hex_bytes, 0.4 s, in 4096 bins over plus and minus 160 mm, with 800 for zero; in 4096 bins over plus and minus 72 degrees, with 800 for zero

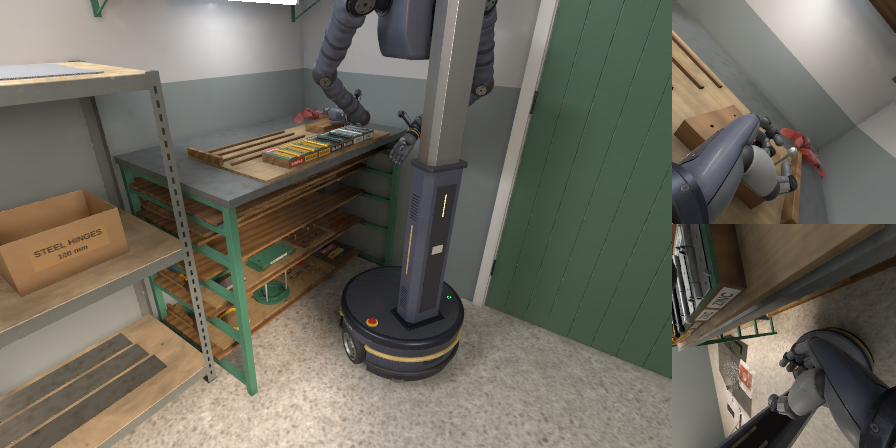R 269 485 1596, -29 11 -95, -55 79 26, 45, tips 15 17 124, 21 77 125, 4 77 125, -12 78 122, -27 80 109. L 2 356 1854, -6 11 99, 100 0 6, 14, tips 17 -27 106, 17 -67 107, 7 -44 74, -10 -40 66, -21 -39 60. Base. Camera 1314, 1 46 89, 100 -1 0

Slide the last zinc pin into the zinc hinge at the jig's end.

8008008008008008008748008008008008008008008008008008008008008008007D682C7E9800800800EE380F7C08008108427FE800800800800800800800800800800800800
